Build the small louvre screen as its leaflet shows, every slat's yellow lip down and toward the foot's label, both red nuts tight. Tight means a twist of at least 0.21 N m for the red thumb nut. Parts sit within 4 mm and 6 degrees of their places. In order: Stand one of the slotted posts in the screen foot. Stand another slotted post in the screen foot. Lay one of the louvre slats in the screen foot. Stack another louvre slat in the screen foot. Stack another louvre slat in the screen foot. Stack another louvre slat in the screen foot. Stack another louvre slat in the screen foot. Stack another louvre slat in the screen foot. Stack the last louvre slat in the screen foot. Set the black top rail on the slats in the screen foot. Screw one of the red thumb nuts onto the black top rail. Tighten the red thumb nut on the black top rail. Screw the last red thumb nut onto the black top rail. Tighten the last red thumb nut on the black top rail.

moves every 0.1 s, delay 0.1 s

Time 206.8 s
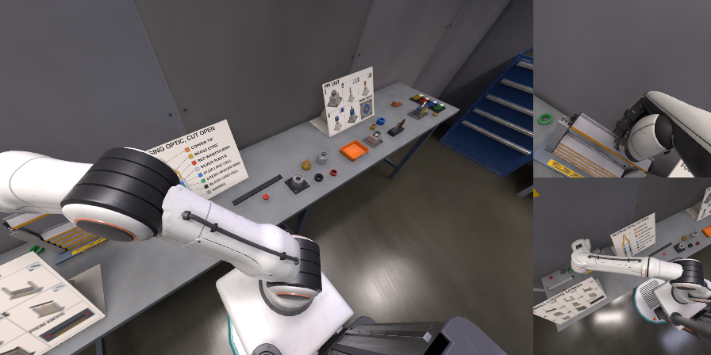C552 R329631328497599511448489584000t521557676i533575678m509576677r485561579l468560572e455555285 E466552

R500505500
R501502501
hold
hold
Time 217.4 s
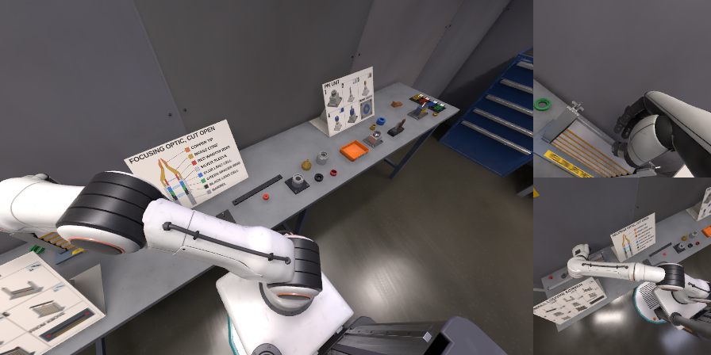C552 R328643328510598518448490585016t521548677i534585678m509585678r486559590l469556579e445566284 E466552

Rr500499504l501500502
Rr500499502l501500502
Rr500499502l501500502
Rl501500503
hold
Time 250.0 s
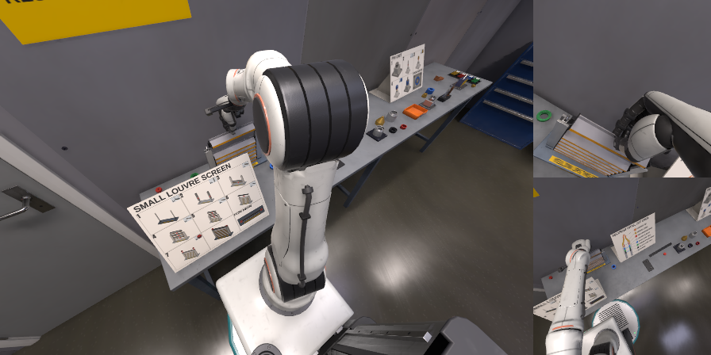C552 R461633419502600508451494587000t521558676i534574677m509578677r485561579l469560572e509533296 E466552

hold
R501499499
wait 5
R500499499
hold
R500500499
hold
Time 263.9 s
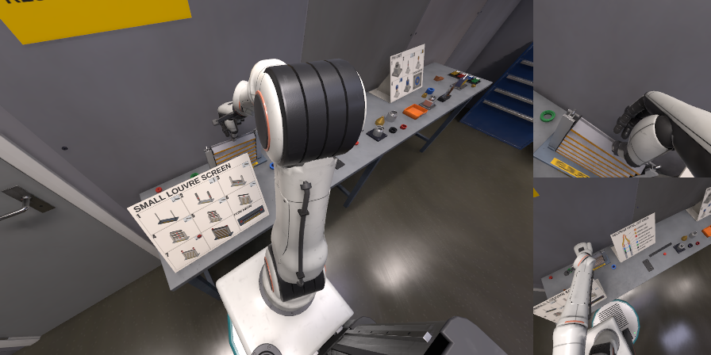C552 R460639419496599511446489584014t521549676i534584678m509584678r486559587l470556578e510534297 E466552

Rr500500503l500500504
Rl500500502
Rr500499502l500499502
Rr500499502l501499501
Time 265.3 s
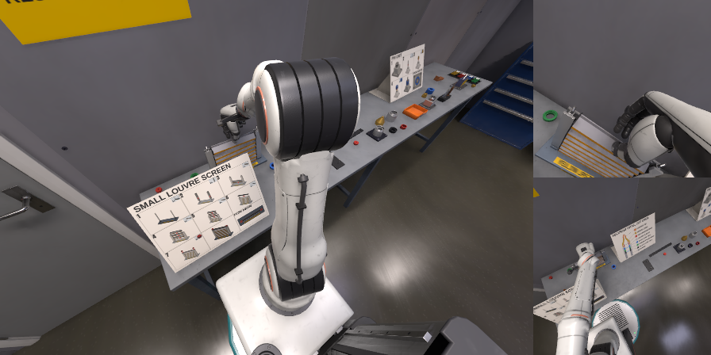C552 R461642419492599507446490584016t521548676i534585678m509585678r486557593l470555585e509534300 E466552

R502502499498500502500
R501500499
hold
R500500499
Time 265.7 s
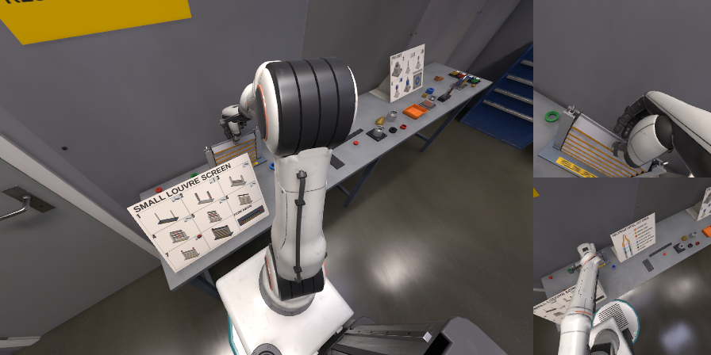C552 R461644419490599505446491584016t521548676i534585678m509585678r486557593l470555585e509535302 E466552

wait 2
Rt500502500i500497500m500497500
Rt500504500i500495500m500495500
Rt500504500i500495500m500495500
Rt500504500i500495500m500495500
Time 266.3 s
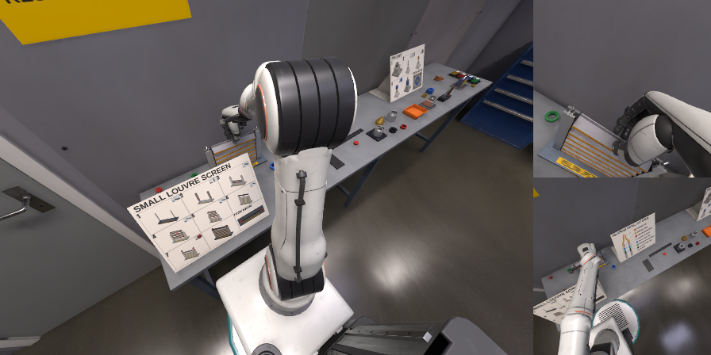C552 R461644419490599505446491584008t522551676i534581678m509581678r486557593l470555585e509535302 E466552

Rt500504500i500495500m500495500
Rt500504500i500495500m500495500
Rt500504500i500495500m500499500
Rt500503499i499498499m500498499
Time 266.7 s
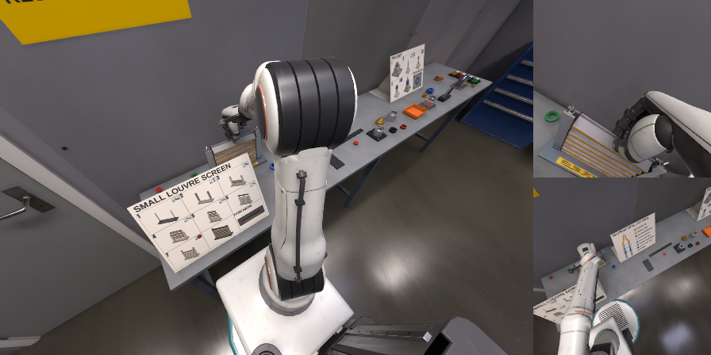C552 R461644419490599505446490584001t522555677i534576678m509577679r486557593l470555585e509535302 E466552

Rt500506498i499497499m500496498r500500498l500501498
Rt500509497i499496498m499494498r500500496l500501497
Rt501509497i499495498r500500496l501500496
Rt501510497i499495498m499494497r500500496l501501496
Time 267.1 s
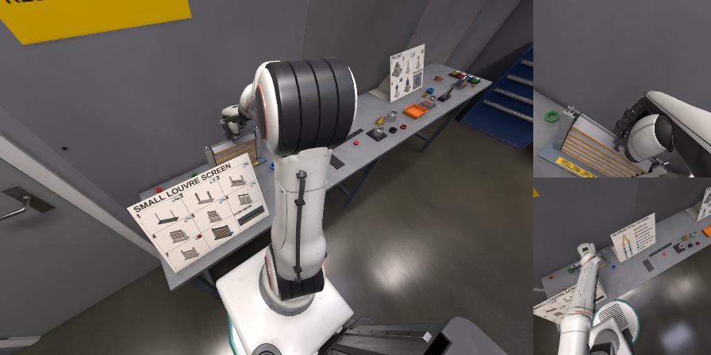C552 R461644419490599505446490584000t521556676i534575678m509576678r486557590l470556581e509535302 E466552

Rt501511497i499495498m500493497r499501496
Rt501512496i498494498l500501497
Rt501513496r500501497l500501497
Rt501514495m499492496r500501497
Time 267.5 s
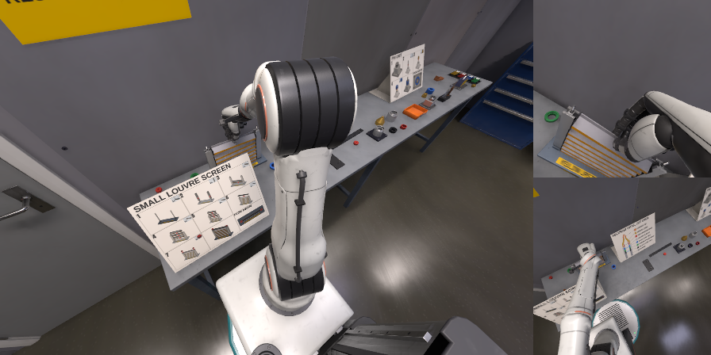C552 R461644419490599505446490584000t521556676i533575678m509576678r486558585l470557577e509535302 E466552

Ri498492497m499491496l500501498
Rt502515495r499502498
hold
R500499499500500499500t502517494i498491497m499490495r500501498l501500498
R499499499501500498500
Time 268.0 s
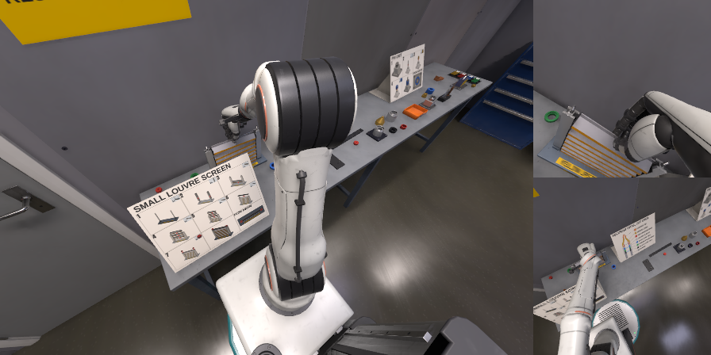C552 R461644419491599505446491584000t521557676i533575678m509576678r486560582l469558575e509535302 E466552

R498498499501500498500t502519493i498490496m499489494r500501498l500501498
R499497499501500497500
R498497499501500497500
R498496498502500497500
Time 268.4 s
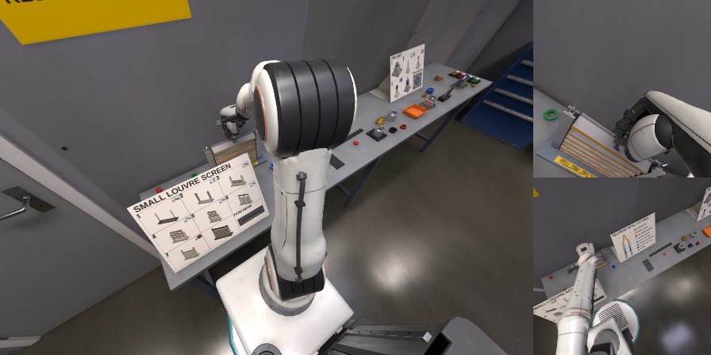C552 R461643419495600507446491584000t521557676i534574678m509575678r486561580l469559573e509535301 E466552

R499496498502500497500
R499496498501500497500
R499497499501500497500
R499497499501500498500
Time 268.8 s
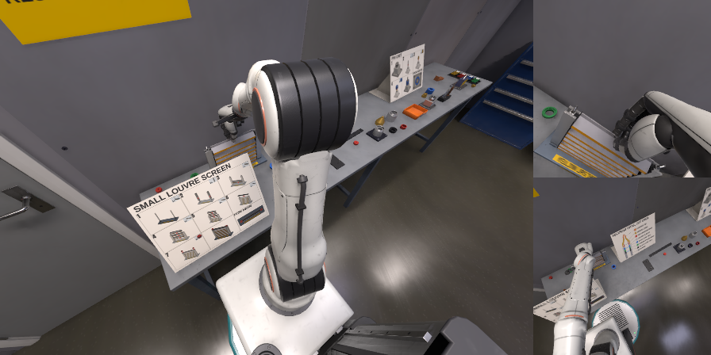C552 R460642419499600509446492584000t521557676i534574678m509575678r486561580l469559573e509534300 E466552

R499497498501500498500
R499498498
hold
R499499498
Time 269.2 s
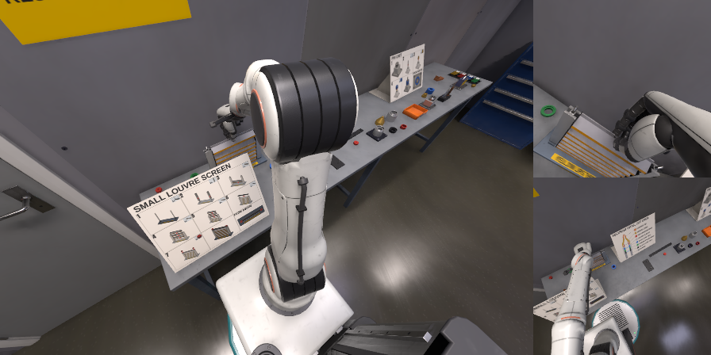C552 R460641419501599510446492584000t521557676i534574678m509575678r486561580l469559573e508534299 E466552

hold
R499500497
R499500497500500500500
hold
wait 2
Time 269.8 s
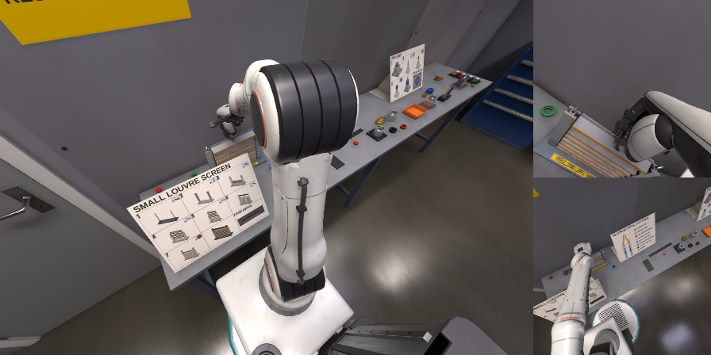C552 R460641419501599510446492584000t521557676i534574678m509575678r486561580l469559573e508534299 E466552

R499501498
hold
R498501498
hold
R498501498
R499502498
Rt504520493m499491496r500501499l501500499
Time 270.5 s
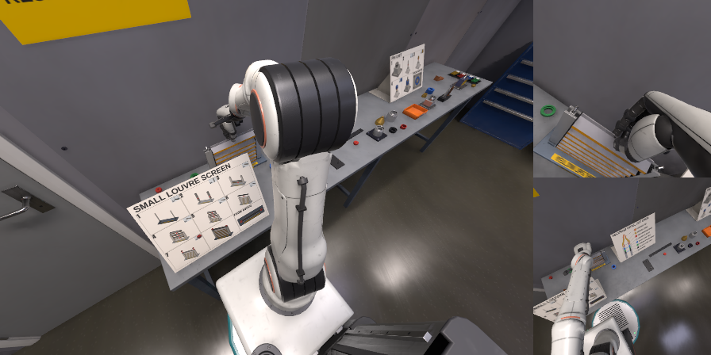C552 R460642419501599510446492584000t520556676i534574678m509575678r486561580l469559573e508534299 E466552

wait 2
R499502498
R499503498
R499504498
hold
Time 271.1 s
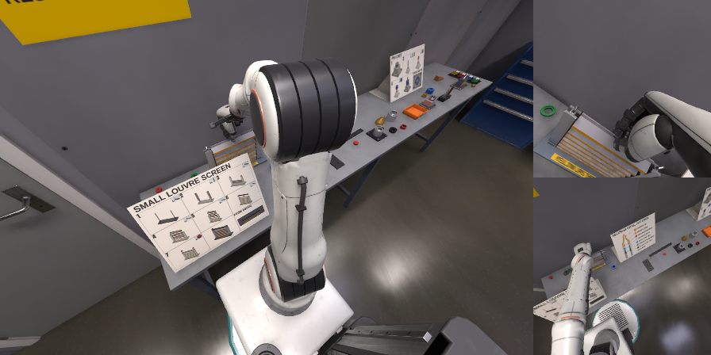C552 R460642419501599510446492584000t521556676i534574678m508575678r486561580l469559572e508534299 E466552

R500503498
R500502499
R501502499
hold
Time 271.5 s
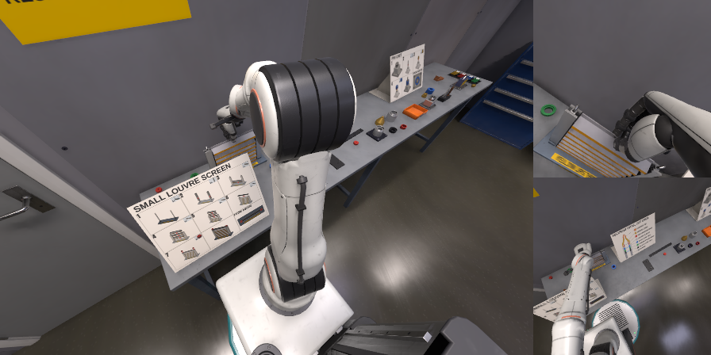C552 R460643419501599510446492584000t521556676i534574678m508575678r486561580l469559572e508534300 E466552

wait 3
R500500498
R500501498
R500502498
R500503499
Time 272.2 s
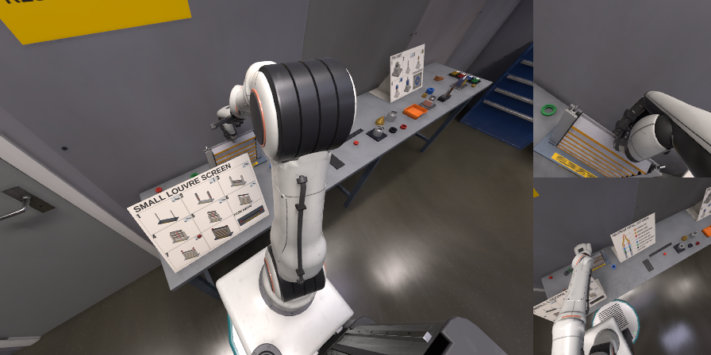C552 R460643419501599510446492584000t521556676i534574678m508575678r486561580l469559572e508534300 E466552

R500504499
R500504499499500501500
R500503499
R501503499
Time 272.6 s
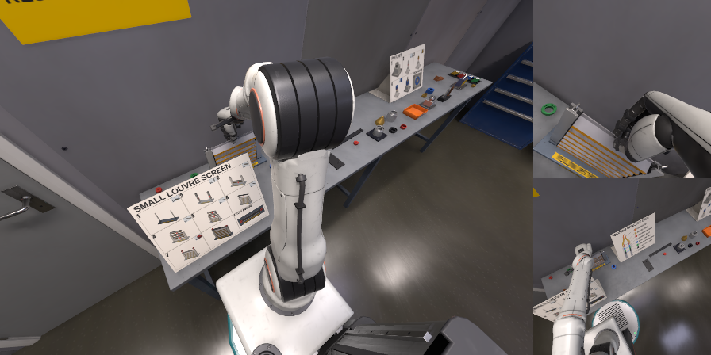C552 R460645419501600509446492584000t521556676i534574678m508575678r486561580l469559572e508535301 E466552

R500503499
R500503499
hold
hold
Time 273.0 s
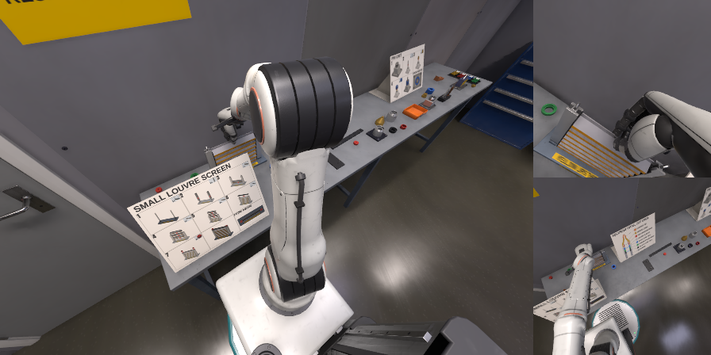C552 R460645419500600510446492584000t521556676i534574678m508575678r486561580l469559572e508535301 E466552

R500503499499500501500
hold
Rt505520493
hold
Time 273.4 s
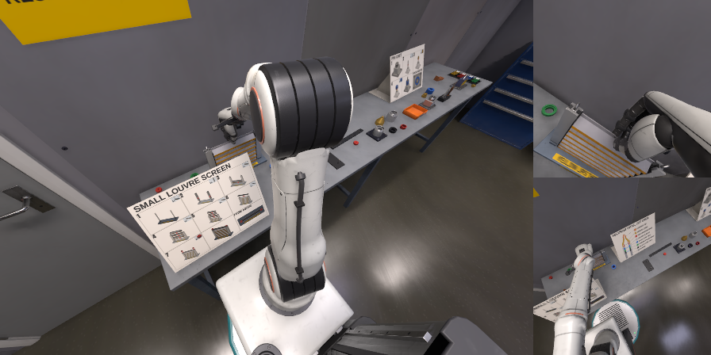C552 R460645419499600509446492584000t521556676i534574678m508575678r486561580l469559572e508535301 E466552

hold
R501503499500500499500
R501504499
R501504500500500499500
hold
R501505500
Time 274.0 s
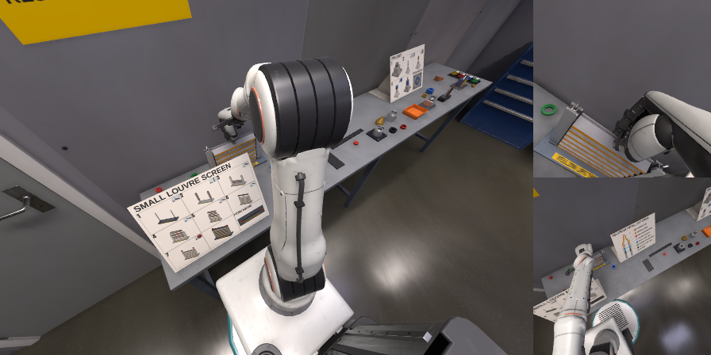C552 R460645420500600510446492584000t521556676i534574678m509575678r486561580l469559572e508535302 E466552

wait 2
R501503499t502510497i499496499m500495498
R501502499t500499500i500499500m500499500
R501501499i500501500m500501500
R501499499t500499500i500502500m500502500
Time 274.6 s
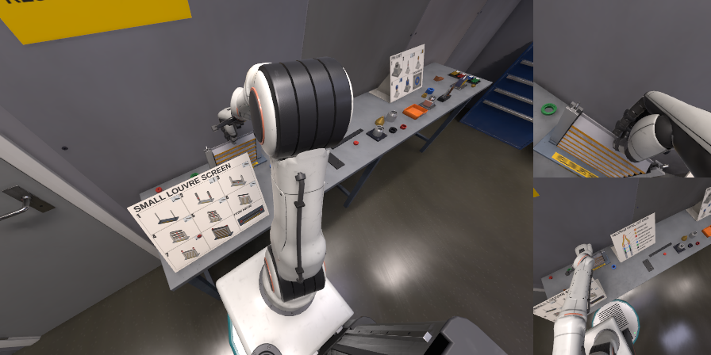C552 R460645419501600510446492584000t521554677i534574678m509575678r486561580l469559572e508535301 E466552

R502497500t500499500i500503500m500503500
R502494500t500498500i500503500m500503500
R501489500499499500500t500492500i500509500m500509500r500497504l501498504
R501485500t500487500i500514500m500514500r500498504l500498504
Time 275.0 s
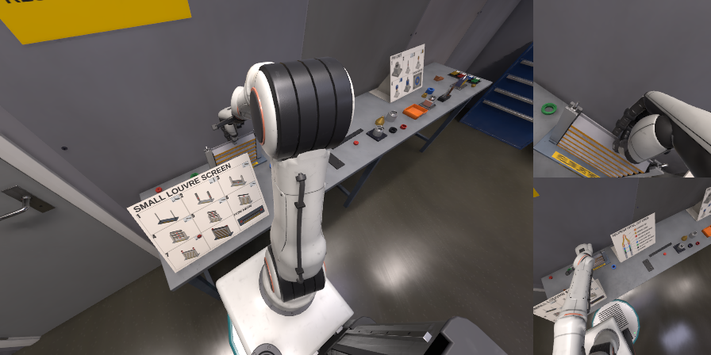C552 R461644419501600509446493584003t521553677i534577678m509578678r486561580l469559572e508535301 E466552

R503481500499498500500i500514500m500513500r500497509l501498508
R507479498498498501500m500507500r500499506l501498506
R512480498497498501500i500503500l500500504
R517483499497498501500r500500503l500500502
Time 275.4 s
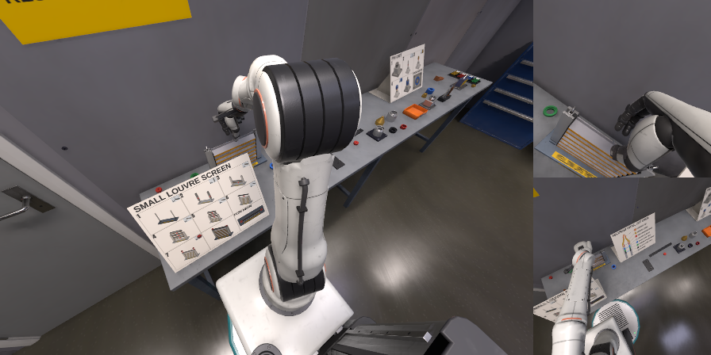C552 R462637419500600507444494582031t521540677i534592678m509593678r486558588l470556580e509534298 E466552

R520486498l500500503
R521488498498499500500r500500503
R517490498r500500503
R513492499499499500500r500499502l501500501
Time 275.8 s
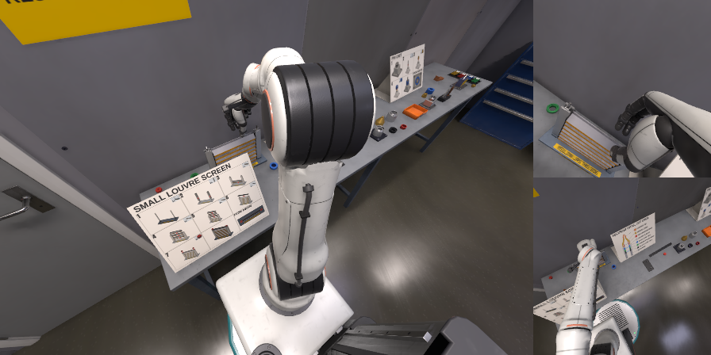C552 R471630419499600504442496581032t521540677i534593678m509593678r486558592l469556584e512533296 E466552

R509495499499499500500
R506497499
R503498500
hold
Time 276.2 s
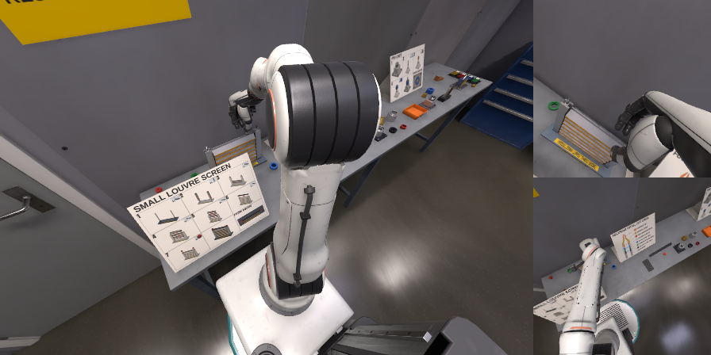C552 R474628418499600503441497580032t521540677i534593678m509593678r486557594l470556584e512533295 E466552

hold
hold
B500497500
B500488500
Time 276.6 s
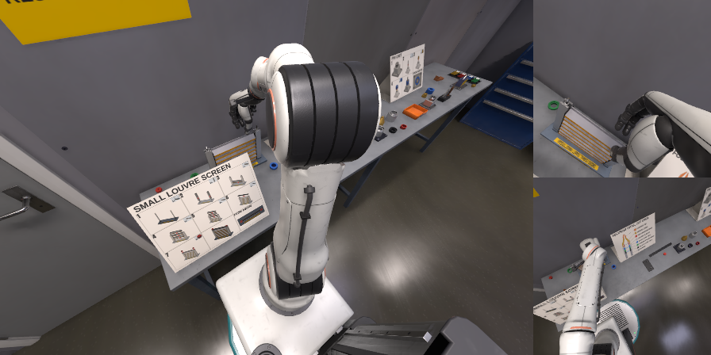C552 R474628418499600503441497580032t521540677i534593678m509593678r486557594l470556584e512533295 E466552

B501475500
B501462501
R503500501 B501452501
B501444500
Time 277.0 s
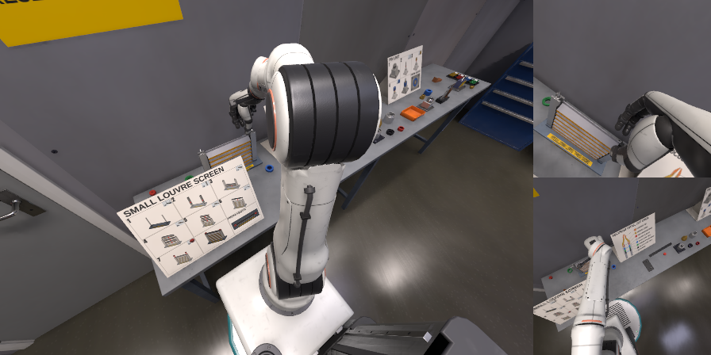C552 R474628419499600503441497581032t521540677i534593678m509593678r486557594l470556584e515533297 E466552

B501439500
B501439501
B501441501
B501445501
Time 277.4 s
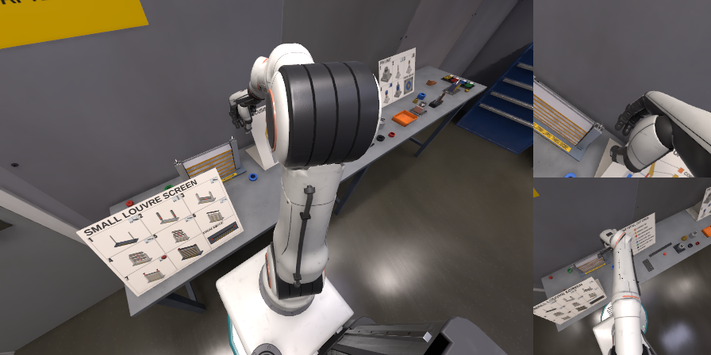C552 R474628418499600503441497580032t521540677i534593678m509593678r486557594l470556584e512533295 E466552

B501452500
B501464500
B500475500
B500487500
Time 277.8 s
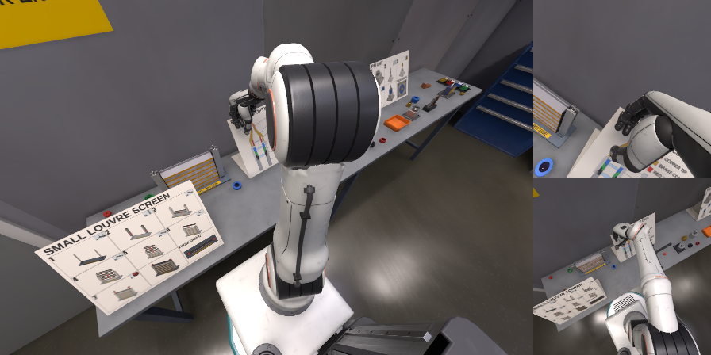C552 R474628418498600503441497580032t521540677i534593678m509593678r486557594l470556584e513533295 E466552

hold
hold
hold
hold
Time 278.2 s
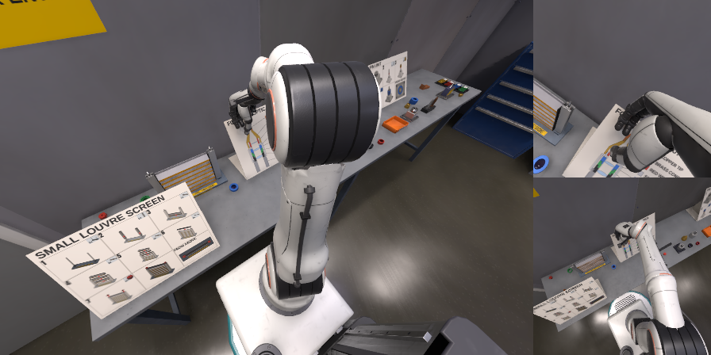C552 R474628418499600503441497580032t521540677i534593678m509593678r486557594l470556584e512533295 E466552

hold
hold
R503501500
R507502501
